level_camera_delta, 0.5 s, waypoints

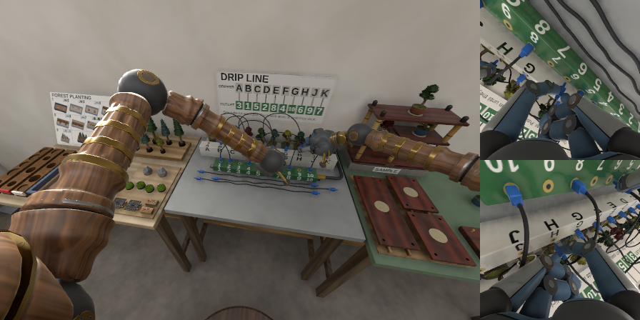R 316 589 721, -43 69 58, -40 -72 56, 0, tips 0 33 125, 15 1 176, 0 -27 67, -14 3 176. L 143 621 649, 14 69 71, -14 72 -68, 0, tips 0 -33 125, 13 0 175, 0 27 67, -15 0 176. Base. Camera 699, 0 68 73, 100 0 0

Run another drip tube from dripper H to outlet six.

R500501501t500502497i496500498m501535459r504500498 L500500499499500500501t500499496i491500494m501465459r510500494 B500500500
